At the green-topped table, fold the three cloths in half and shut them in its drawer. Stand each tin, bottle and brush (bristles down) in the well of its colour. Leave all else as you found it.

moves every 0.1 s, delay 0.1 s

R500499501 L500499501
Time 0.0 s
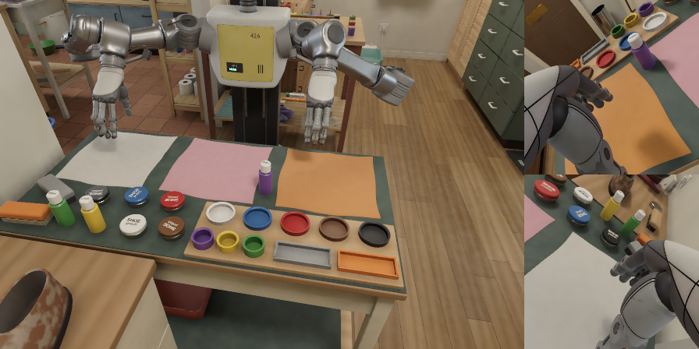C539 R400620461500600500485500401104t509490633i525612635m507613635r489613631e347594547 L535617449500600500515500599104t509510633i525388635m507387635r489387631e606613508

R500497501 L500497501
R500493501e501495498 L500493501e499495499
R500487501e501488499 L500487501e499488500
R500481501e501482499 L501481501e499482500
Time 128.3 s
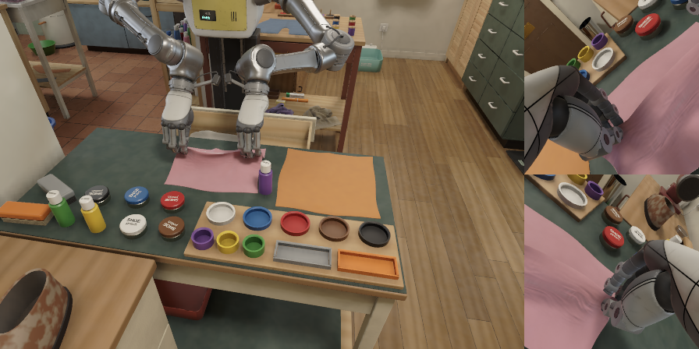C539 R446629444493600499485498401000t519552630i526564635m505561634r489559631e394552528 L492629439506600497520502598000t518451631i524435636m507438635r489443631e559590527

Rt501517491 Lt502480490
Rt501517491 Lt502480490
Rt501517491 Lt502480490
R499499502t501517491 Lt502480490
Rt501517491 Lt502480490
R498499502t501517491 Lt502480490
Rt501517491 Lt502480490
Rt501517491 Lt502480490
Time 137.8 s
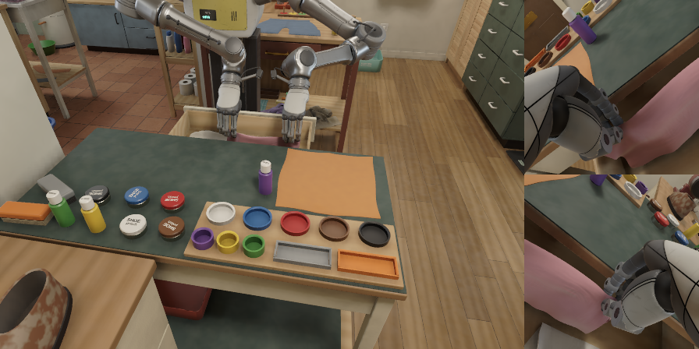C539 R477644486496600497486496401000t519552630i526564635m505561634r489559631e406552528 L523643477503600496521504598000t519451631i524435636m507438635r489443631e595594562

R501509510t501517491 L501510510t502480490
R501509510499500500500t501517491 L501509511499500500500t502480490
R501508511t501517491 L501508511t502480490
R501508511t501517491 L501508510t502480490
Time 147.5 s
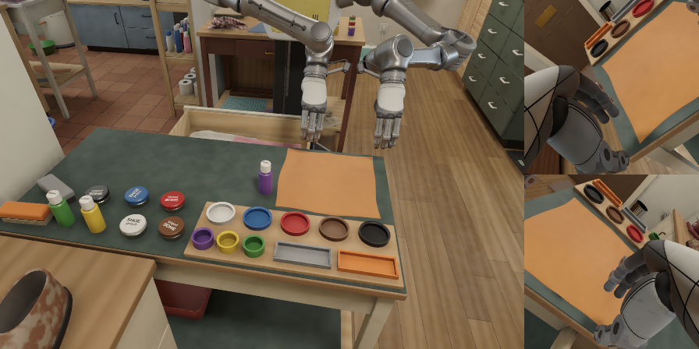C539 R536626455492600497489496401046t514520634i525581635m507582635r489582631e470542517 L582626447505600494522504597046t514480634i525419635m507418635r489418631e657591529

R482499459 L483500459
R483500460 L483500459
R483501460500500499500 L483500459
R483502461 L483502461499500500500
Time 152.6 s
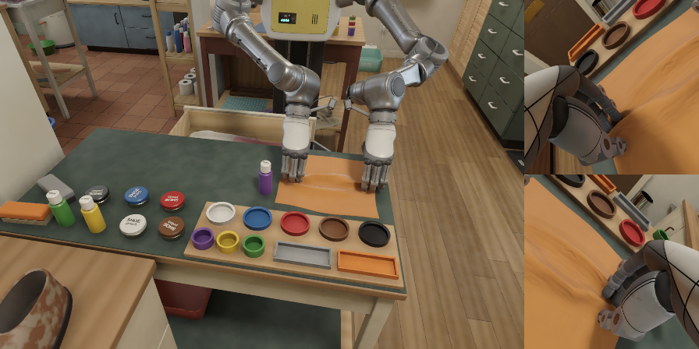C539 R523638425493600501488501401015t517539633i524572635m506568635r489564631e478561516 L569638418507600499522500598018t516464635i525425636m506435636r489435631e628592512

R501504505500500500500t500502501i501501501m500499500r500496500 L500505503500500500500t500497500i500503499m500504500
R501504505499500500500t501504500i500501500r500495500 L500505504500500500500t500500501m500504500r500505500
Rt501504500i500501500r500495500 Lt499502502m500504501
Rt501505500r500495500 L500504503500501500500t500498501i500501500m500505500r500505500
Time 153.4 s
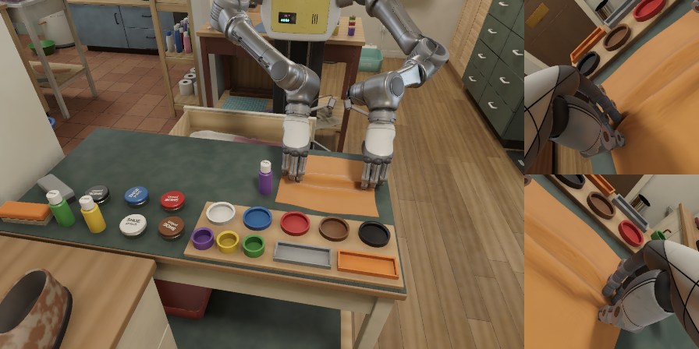C539 R523638426493600499488498401012t517542635i525573635m507566636r489554631e476560516 L569638418506600496522503597008t517458635i525427636m507440636r489445631e629594514

Rt501507499 Lt501493500i500501500r499500500
Rm500499499r500502500 Lt502485494i499508498m500505498r500492500
R501504500t502515495i499493499m500495499r500512500 L499505500t503474488i499515496m499509497r500493500
Rt503526489i499487497m500492497 L499504500t504466482i498518494m499512495
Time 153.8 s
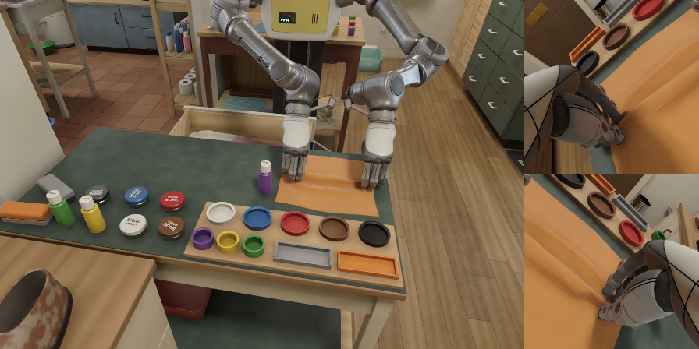C539 R523638427493600499488498401010t517544636i525573635m507566635r489552631e477560516 L569638419506600496522502597004t518454636i525429635m507440635r488446631e629594513

R501503500t504534483i498483495m500490496r500508500 L500502500t504470484
R500501500t503527485r500502500 L500501500t503471485
R500500501t503526486 L500500501t503471485
Rt503526487m499492497 Lt503471485m500511495
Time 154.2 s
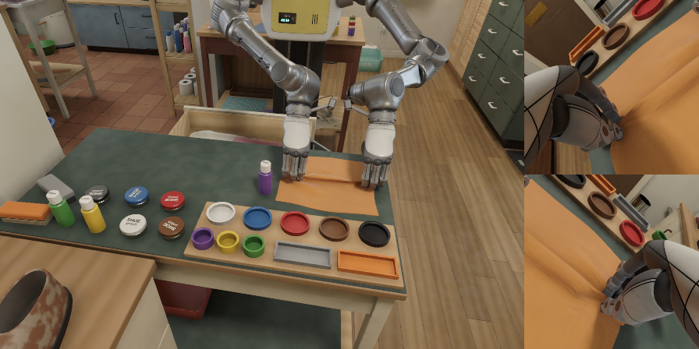C539 R523639426493600499488498401000t519552633i524567634m507563634r489563631e477560516 L569639418506600497522502597000t518450634i524435634m506440636r489441631e629594513

R500499502t503526486 Lt503471485i499512496
R500498502t503526486 L500499501t503471485
Rt503526487 Lt503471485
Rt503526487 L500498501t503472485
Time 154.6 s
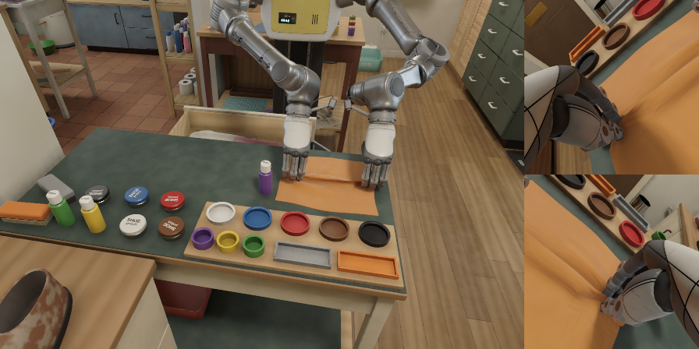C539 R523638426493600499488498401000t519552633i524567634m507563634r489563631e476560516 L569638418506600497522502597000t518450634i524435634m506440636r489441631e629594513

R499498502t503526487 Lt503471485
Rt503526486r500499500 Lt503472485
Rt503526486 Lt503472486
Rt503526486 Lt503472486
Rt503526486 L499499502t503472486
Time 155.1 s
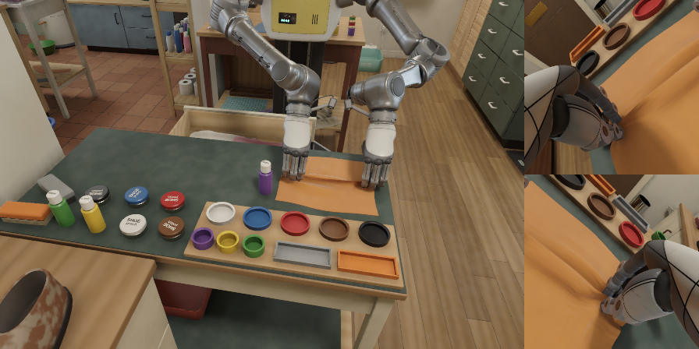C539 R523638426493600499488498401000t519552633i524567634m507564635r489562631e476559516 L569638418506600497522502597000t519450634i525435634m506440636r489441631e629594513

Rt503526486 Lt503472486
Rt503526486 Lt503472486
R500499503t503526486 Lt503472486
Rt503526486 Lt503472486
Rt503526486 Lt503472486
Rt503526486 Lt503472486
Rt503526486 Lt503472486
Rt503526486 L499498501t503472486
R499497502t503526486 L499496501t503472486
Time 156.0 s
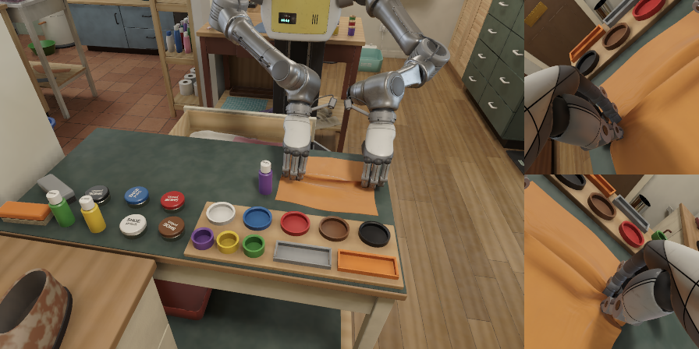C539 R524638426493600499488498401000t519552633i524567634m507564635r489562631e476559516 L569638418506600497522502597000t519449634i525435634m506440636r489441631e629594514

R499494502t503526486 L499494501t503472486
R499492502t503526486 L500492501t503472486
R499490502t503526486 L500490501t503472486
R499488501t503526486 L500489501t503472486
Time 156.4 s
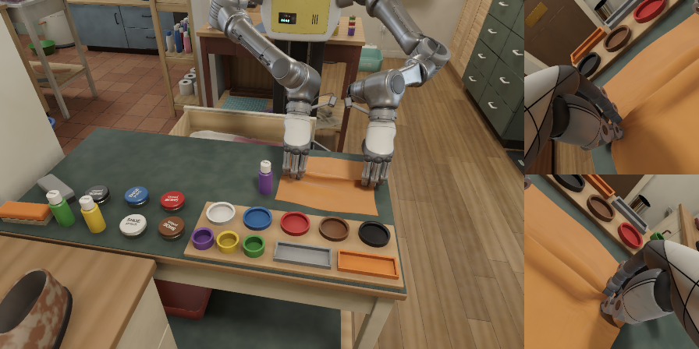C539 R524637426493600499488498401000t519552633i524567634m507564635r489562631e476558516 L569637418506600497522502597000t519449634i525435634m506440636r489441631e630593513

R499487501t503526486 L499487502t503472486
R499486501t503526486 L499486502t503472486
R499485502t503526486 L499485501t503472486
R499486502t503526486 L499486501t503472486
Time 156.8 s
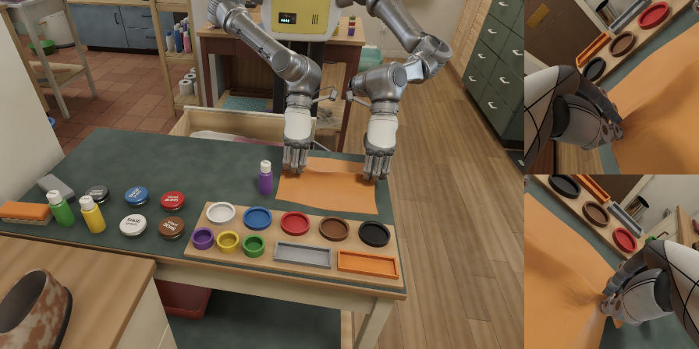C539 R523632426493600499488498401000t519552633i524567634m507564635r489562631e475555516 L569632418506600496522502597000t519449634i525435634m506440636r489441631e630591513

R499489502t503526486 L499489501t503472486
Rt503526486 L500494501t503472486
Rt503526486 Lt503472486
Rt503526486 Lt503472486r500501500
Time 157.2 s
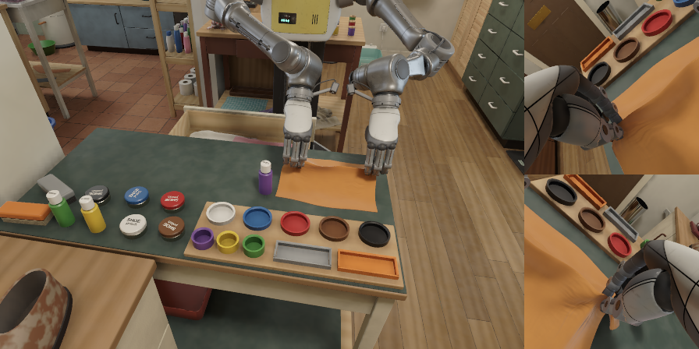C539 R523628426493600499488498401000t519552633i524567634m507564635r489562631e474552516 L569628418506600496522502597000t519449634i525435634m506440636r489441631e630589512

Rt503526486 L499499502t503472486
Rt503526486 Lt503472486
R499497502t503526486 L499497502t503472486
R499494502500500499500t503526486 L500494501500499501500t503472486
R499489502t503526486 L500489502t503472486
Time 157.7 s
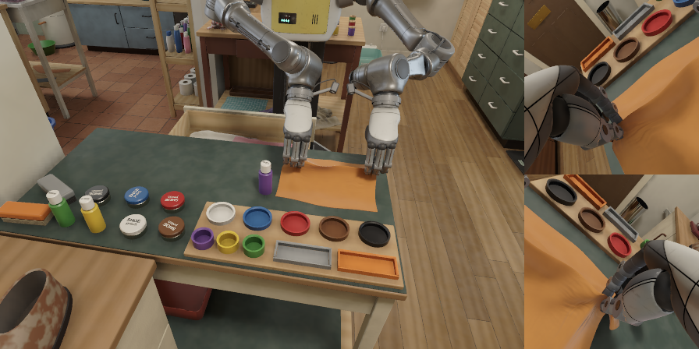C539 R523627426493600499488498401000t519552633i524567634m507564635r489562631e474552516 L569627418506600497522502598000t519449634i525434634m506440636r489442631e631589512

R499484503500501499500t503526486 L500484503t503472486
R500479504t503526486 L499479503t503472486
R500476504t503526486 L500476503501500500500t503472486e500486495
R499474504t503526486 L499474504t503472486
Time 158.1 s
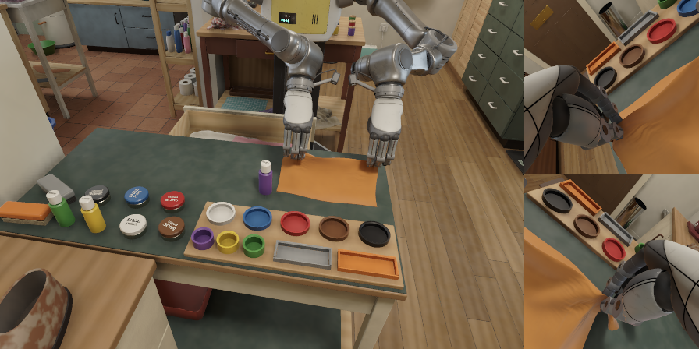C539 R524620427494600499487498401000t519552633i524567634m507564635r489562631e472549516 L570621419505600497521502598000t519449634i525434634m506440636r489442631e631587511

R499475505t503526486 L499473505t503472486
R498475507t503526486 L499474506t503472486
R497476510t503526486 L497476509500500500500t503472486
R495478515t503526486 L494478514t503472486
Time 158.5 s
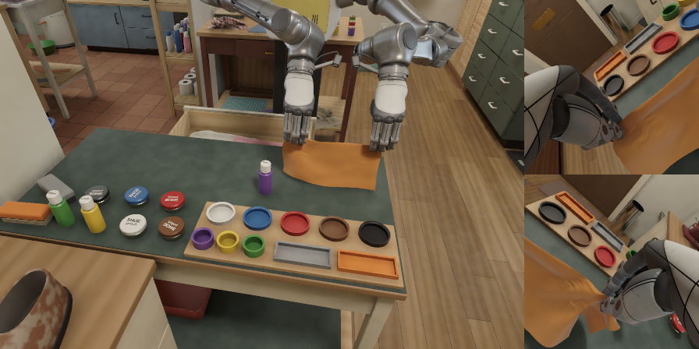C539 R523611428494600499487498401000t519552633i524567634m507564635r489562631e470542517 L570611420505600497521502598000t519449634i525434634m506440636r489442631e633581510

R492480520t503526486 L492480520t503472486
R490484526499500500500t503526486e477488506 L490484525499500500500t503472486
R488489529t503526486e474492507 L488489529t503472486
R487494530t503526486e475492508 L487494530t503472486
